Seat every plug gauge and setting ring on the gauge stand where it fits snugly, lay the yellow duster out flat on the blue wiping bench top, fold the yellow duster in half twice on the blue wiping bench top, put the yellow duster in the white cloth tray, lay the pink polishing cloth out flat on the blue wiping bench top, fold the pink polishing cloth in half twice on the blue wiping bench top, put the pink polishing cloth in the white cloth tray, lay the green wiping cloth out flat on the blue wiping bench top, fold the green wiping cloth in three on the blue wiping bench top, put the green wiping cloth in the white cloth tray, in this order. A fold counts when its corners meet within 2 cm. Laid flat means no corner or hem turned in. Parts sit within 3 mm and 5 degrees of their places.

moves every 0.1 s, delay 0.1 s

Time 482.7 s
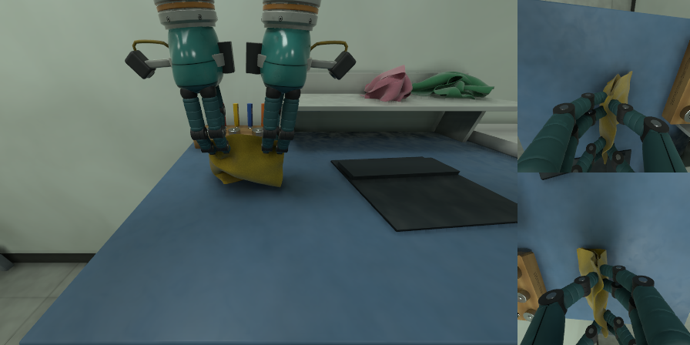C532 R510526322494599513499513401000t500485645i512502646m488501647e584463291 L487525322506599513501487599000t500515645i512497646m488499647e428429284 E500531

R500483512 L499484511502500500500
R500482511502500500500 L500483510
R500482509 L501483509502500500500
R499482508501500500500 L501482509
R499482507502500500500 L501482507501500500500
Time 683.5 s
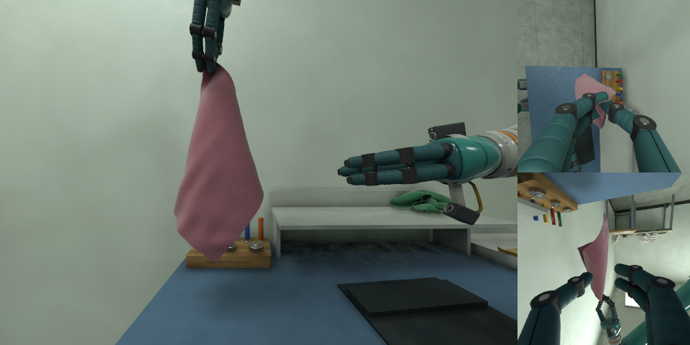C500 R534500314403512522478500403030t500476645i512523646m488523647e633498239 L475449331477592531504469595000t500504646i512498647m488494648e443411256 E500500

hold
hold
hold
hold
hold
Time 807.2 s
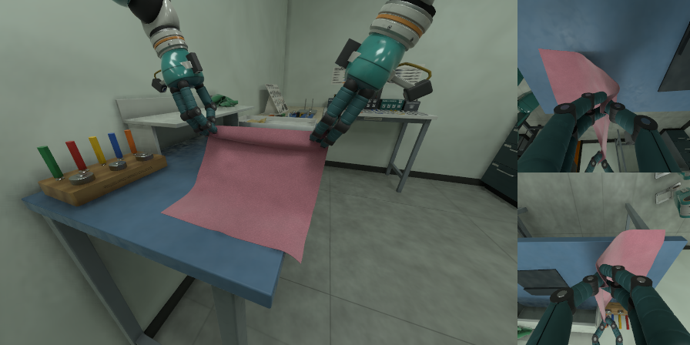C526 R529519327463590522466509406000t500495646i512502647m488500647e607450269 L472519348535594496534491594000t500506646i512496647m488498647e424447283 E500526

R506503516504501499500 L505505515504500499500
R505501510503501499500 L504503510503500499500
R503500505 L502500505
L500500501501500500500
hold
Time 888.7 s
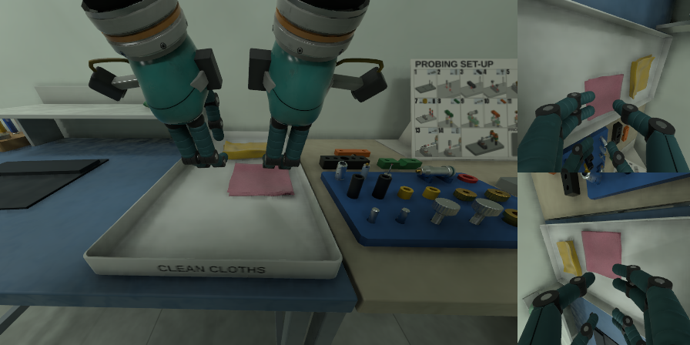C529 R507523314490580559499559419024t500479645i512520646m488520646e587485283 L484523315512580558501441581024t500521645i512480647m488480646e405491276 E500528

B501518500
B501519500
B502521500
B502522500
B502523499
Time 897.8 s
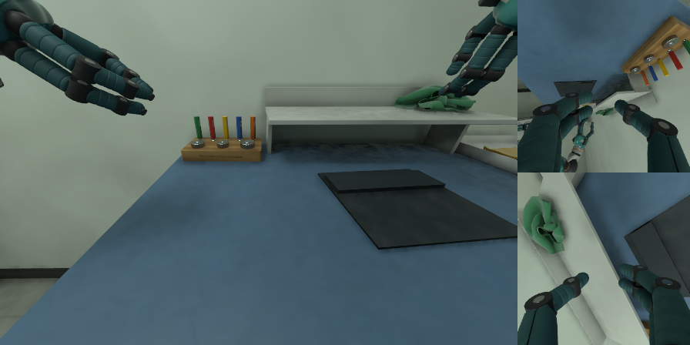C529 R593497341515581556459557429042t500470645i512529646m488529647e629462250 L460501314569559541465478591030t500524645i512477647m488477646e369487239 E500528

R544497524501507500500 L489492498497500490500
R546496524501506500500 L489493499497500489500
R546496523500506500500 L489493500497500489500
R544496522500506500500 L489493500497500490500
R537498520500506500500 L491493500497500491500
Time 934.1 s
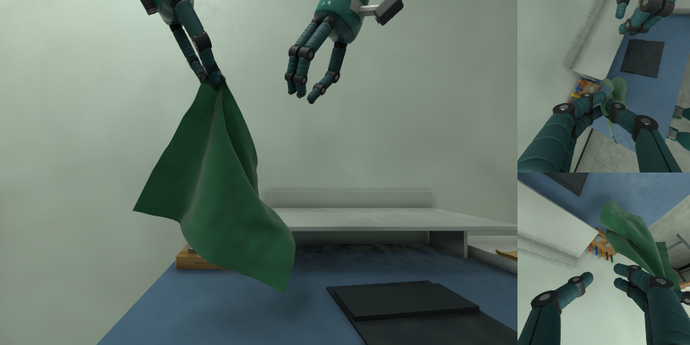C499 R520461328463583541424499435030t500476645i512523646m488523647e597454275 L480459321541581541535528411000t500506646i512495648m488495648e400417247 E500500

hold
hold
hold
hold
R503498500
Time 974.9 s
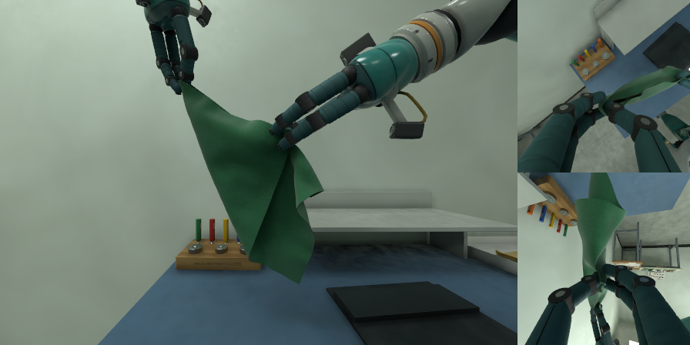C499 R508485308418548531472513405000t500493646i512506648m488506647e619483261 L466460325510594533576515436000t500504645i512495648m488499647e405425260 E500500

hold
hold
hold
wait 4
R500499500500500499500 L500500500500498499500
R501497500500500497500 L499501500500495498500
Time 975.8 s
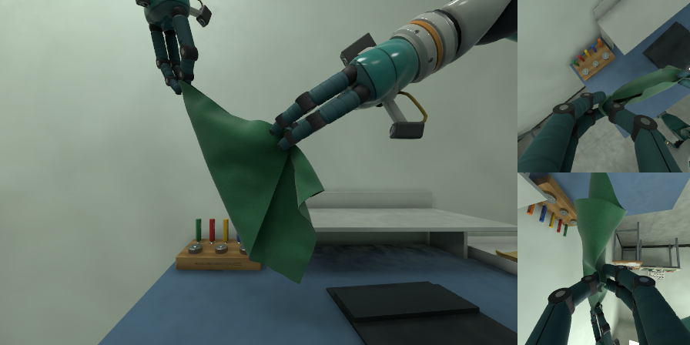C499 R508485308418548531472513405000t500493646i512506648m488506647e619483261 L466460325510594533576514437000t500504645i512495648m488499647e405425260 E500500

R502495501500500496500 L499502500499492496500e498498497
R503494501500500495500 L498503500498490495500
R503494500499500494500 L497503500498488495500
R502492500500500494500 L498502500498488494500
R501493500500500494500 L498503500498488494500
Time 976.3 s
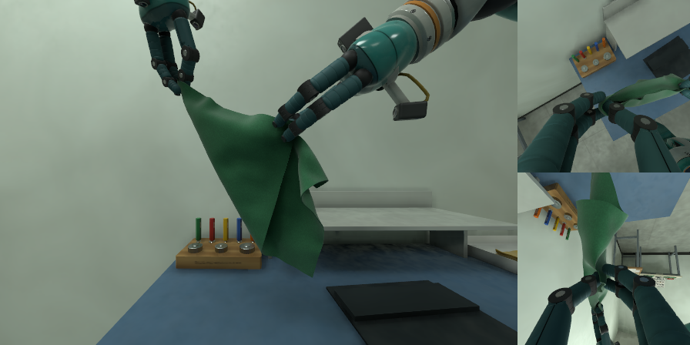C499 R509482309423556531473515405000t500493646i512506648m488506647e618478263 L465460325512594532587506452000t500504645i512495648m488499647e403424258 E500500

R502494500499500494500 L497504500498488495500
R502494500499500494500 L497503500498489495500
R502494500500500494500 L497504500498489495500
R502494501500500494500 L497504500498489495500
R501495501500500494500 L497503500498488494500
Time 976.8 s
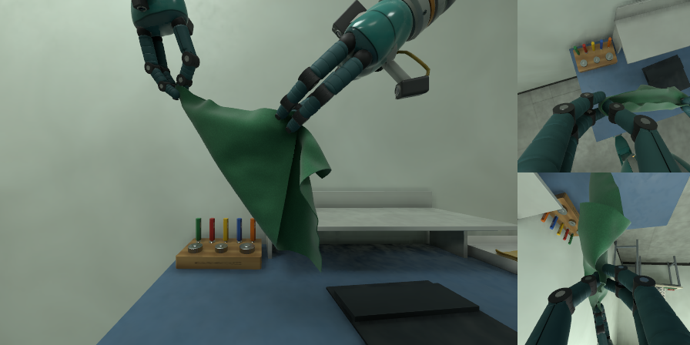C499 R510479309429563531475518405000t500493646i512506648m488506647e615473265 L464462325514594532595496469000t500504645i512495648m488499647e402425258 E500500

R501495501500500494500 L497503500498488494500
R501494501500501493500 L498503500498488495500
R501493501499501493500 L498503500498489495500e498498496
R501493501499500494500 L497504499498489495500
R501493501500500494500 L497503499498488495500
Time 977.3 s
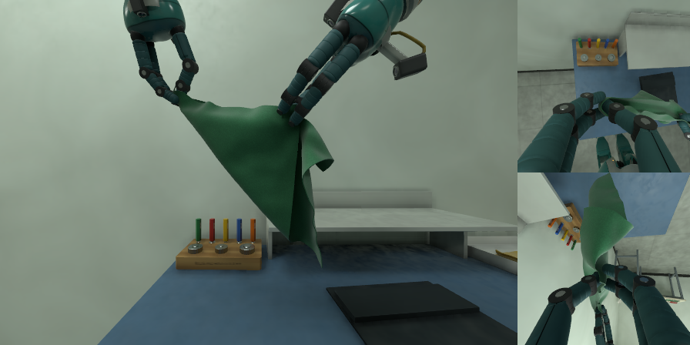C499 R511475310437572531477520405000t500493646i512506648m488506647e610466268 L463464325517593532599485492000t500504645i512495648m488499647e399425256 E500500

R500496501499500494500 L497508501497488495500
R500492502500500494500 L497503501497489495500
R501492502500500493500 L497502500497489495500
R501493501500500493500 L497503500498488495500
R501493501500500494500 L497504500498488495500
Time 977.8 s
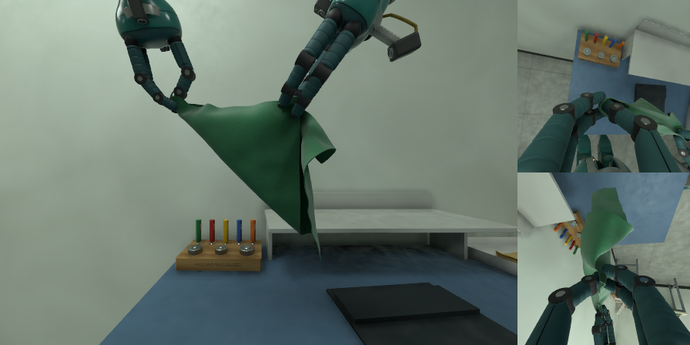C499 R511473310446578530479522405000t500493646i512506648m488506647e606463270 L462468325519593530596477512000t500504645i512495648m488499647e398427256 E500500

R501494502500501494500 L497503500497488494500
R501494502500501494500i500484493 L497503501497489495500
R501493502500500495500 L497503501498491496500
R501495501500500496500 L497502500499494497500
R502497500 L498501500500496499500
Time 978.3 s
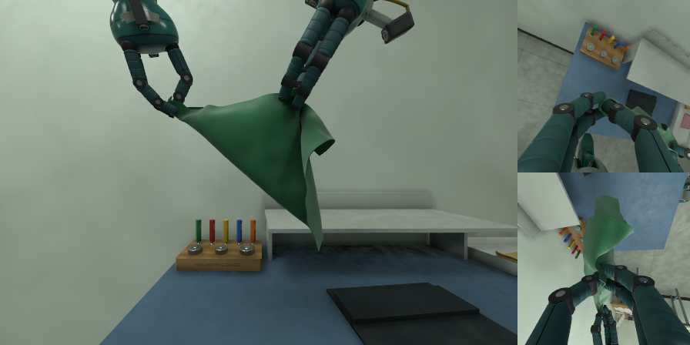C499 R511470311453583530481524405000t500493646i512505648m488505647e601457273 L461470325522593530590469531000t500504645i512495648m488499647e396428255 E500500

L498500501500498500500
hold
hold
hold
hold
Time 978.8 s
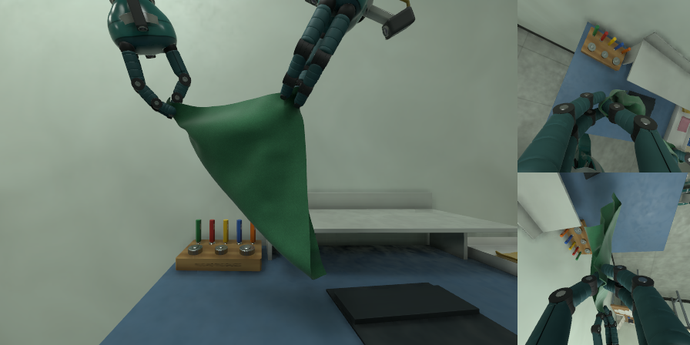C499 R512470311455584530481524405000t500494646i512504648m488505646e601456273 L460470325522593530589468533000t500504645i512494648m488499647e396428255 E500500

L501499499
hold
hold
L501500500
hold
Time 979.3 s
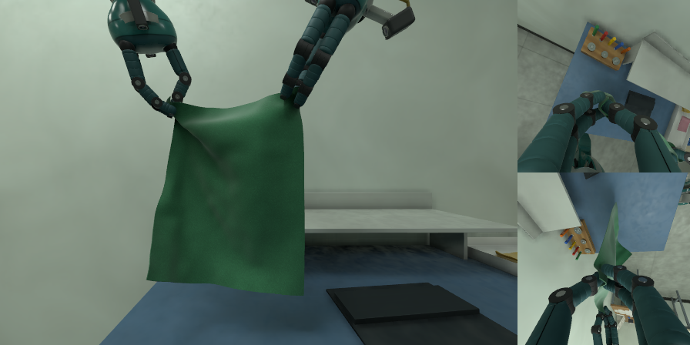C499 R512470311455584530481524405000t500494646i512504648m488505646e601456273 L460469325522593530589469533000t500504645i512494648m488499647e396428255 E500500

hold
hold
hold
hold
hold
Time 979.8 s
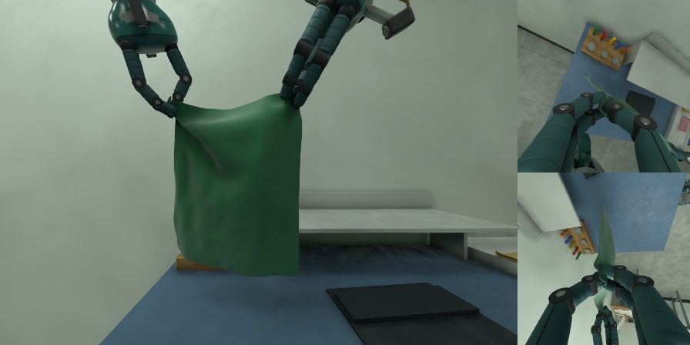C499 R512470311455584530481524405000t500494646i512504648m488505646e601456273 L460469325522593530589469533000t500504645i512494648m488499647e396428255 E500500

hold
hold
hold
hold
hold
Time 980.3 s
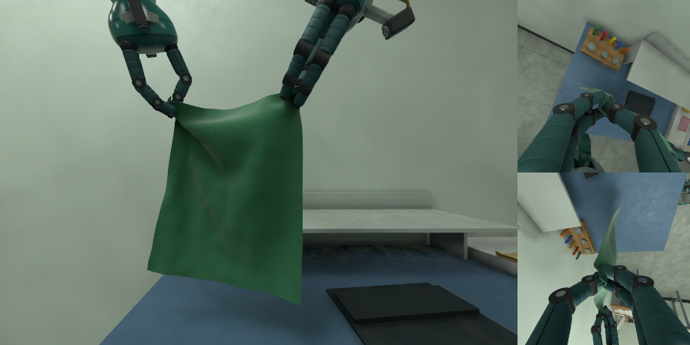C499 R512470311455584530481524405000t500494646i512504648m488505646e601456273 L460469325522593530589469533000t500504645i512494648m488499647e396428255 E500500

hold
hold
hold
hold
hold
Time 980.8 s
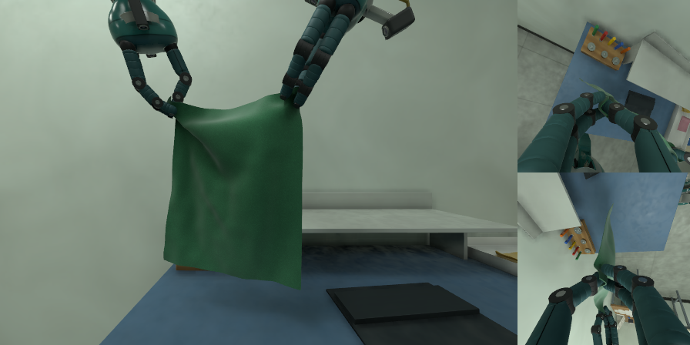C499 R512470311455584530481524405000t500494646i512504648m488505646e601456273 L460469325522593530589469533000t500504645i512494648m488499647e396428255 E500500

hold
hold
hold
hold
hold
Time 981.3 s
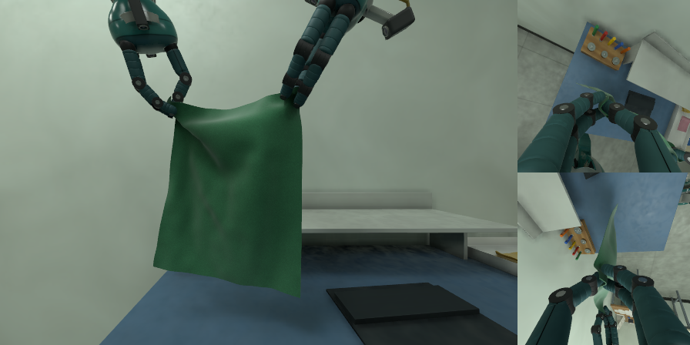C499 R512470311455584530481524405000t500494646i512504648m488505646e601456273 L460469325522593530589469533000t500504645i512494648m488499647e396428255 E500500

hold
hold
hold
hold
hold
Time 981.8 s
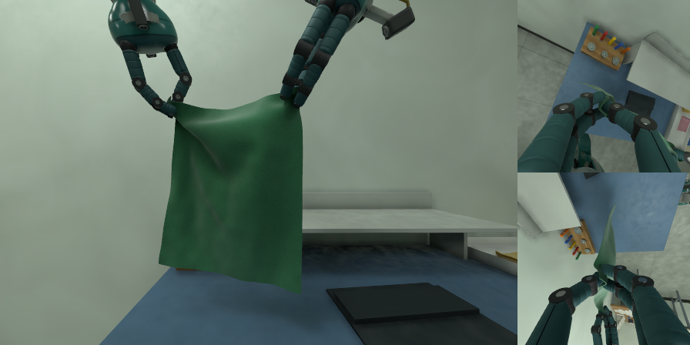C499 R512470311455584530481524405000t500494646i512504648m488505646e601456273 L460469325522593530589469533000t500504645i512494648m488499647e396428255 E500500

hold
hold
hold
hold
hold
hold
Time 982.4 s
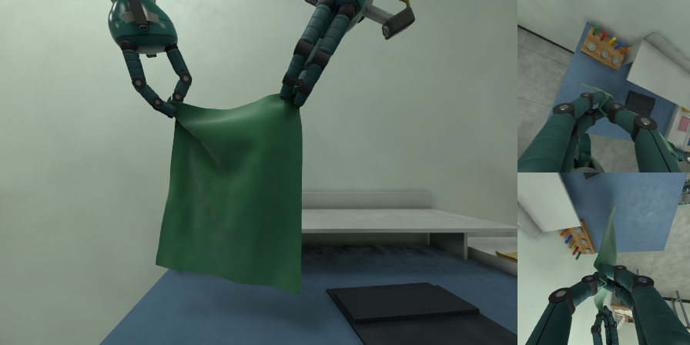C499 R512470311455584530481524405000t500494646i512504648m488505646e601456273 L460469325522593530589469533000t500504645i512494648m488499647e396428255 E500500

hold
hold
hold
hold
Le498505503
Le496512508
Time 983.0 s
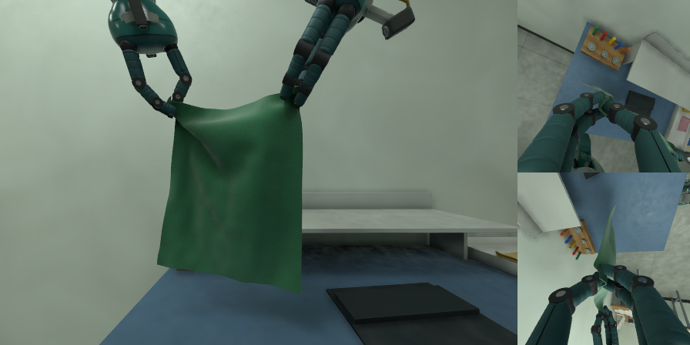C499 R512470311455584530481524405000t500494646i512504648m488505646e601456273 L460469325522593530589469533000t500504645i512494648m488499647e396428255 E500500

Le495517511
Le496518511
Le497517510
Le498518512
Re500501501 Le499521514
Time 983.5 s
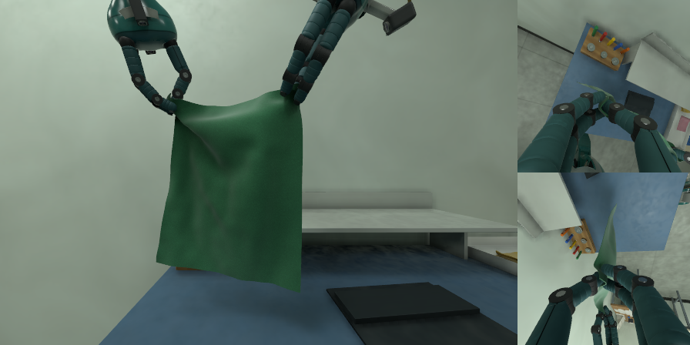C499 R512469311455584531481525405000t500494646i512504648m488505646e601456273 L460469325522593531589468533000t500504645i512494648m488499647e394436259 E500500

Le500520513
Le501518510
Le502522513
Le503520513
Le505521513
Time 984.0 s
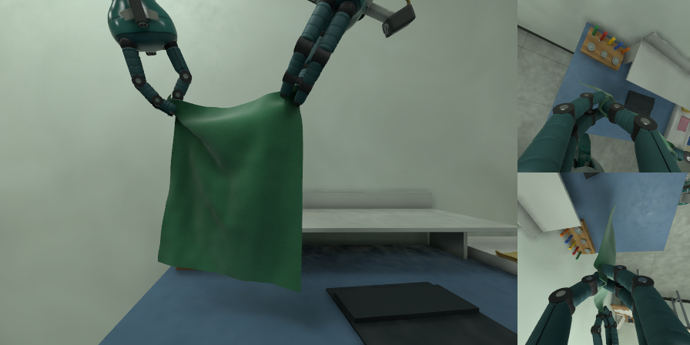C499 R512469311455584530481524405000t500494646i512504648m488505646e601456273 L460469325522593531589468533000t500504645i512494648m488499647e394447266 E500500

hold
Le502504503
hold
hold
hold
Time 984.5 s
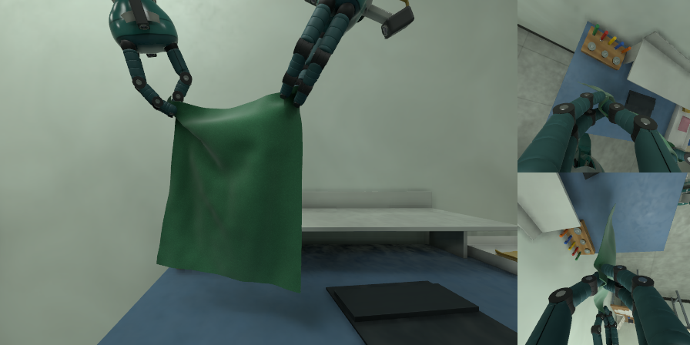C499 R512469312455584530481524405000t500494646i512504648m488505646e601456274 L460469325521593530589469533000t500504645i512494648m488499647e395453271 E500500

hold
hold
B494500500
B481499501
B465497502
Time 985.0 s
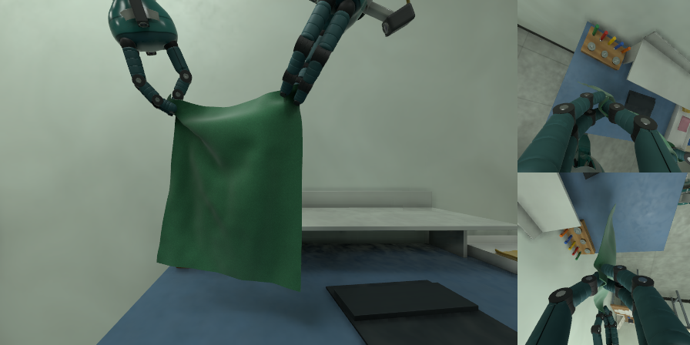C499 R512469311455584530481524405000t500494646i512504648m488505646e601455273 L460469325522593530589469533000t500504645i512494648m488499647e395452270 E500500

B453496503
B448495503
B452496503
B461497502
B477498502
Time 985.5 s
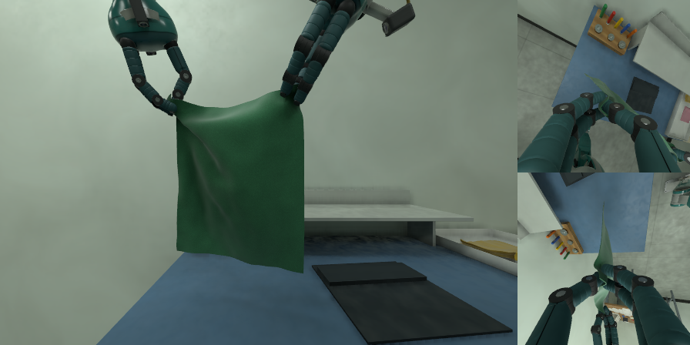C500 R513469310454584531481525405000t500494646i512504648m488505646e602456275 L462469324521593531589468533000t500504645i512494648m488499647e396453272 E500500

hold
hold
hold
hold
hold
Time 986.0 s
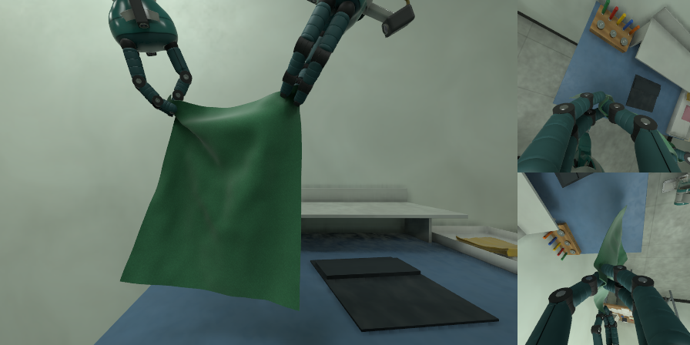C500 R513470313455584530481524405000t500494646i512504648m488505646e602457274 L461470326521593530589469533000t500504645i512494648m488499647e396453271 E500500

hold
hold
hold
hold
hold
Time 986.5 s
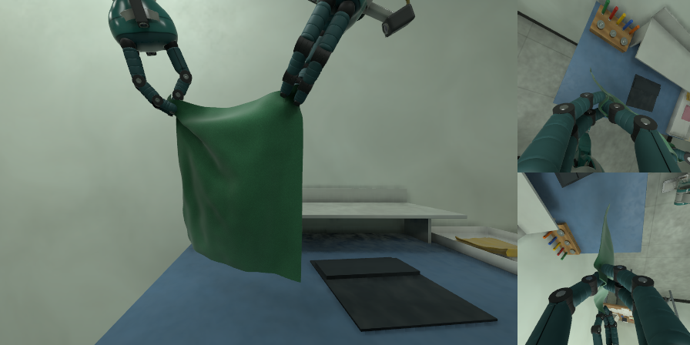C500 R513470312455584530481524405000t500494646i512504648m488505646e602457274 L461470326522593530589469533000t500504645i512494648m488499647e396453271 E500500

hold
hold
hold
hold
hold
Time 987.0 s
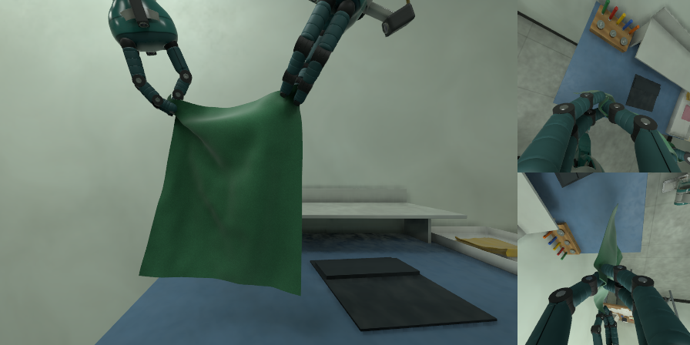C500 R513470312455584530481524405000t500494646i512504648m488505646e602457274 L461470326522593530589469533000t500504645i512494648m488499647e396453271 E500500

L500500500
hold
hold
hold
hold
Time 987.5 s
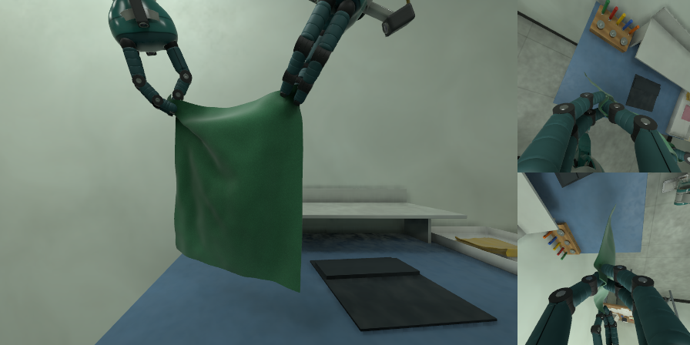C500 R513470312455584530481524405000t500494646i512504648m488505646e602457274 L461470326522593530589469533000t500504645i512494648m488499647e396453271 E500500

hold
hold
hold
hold
hold
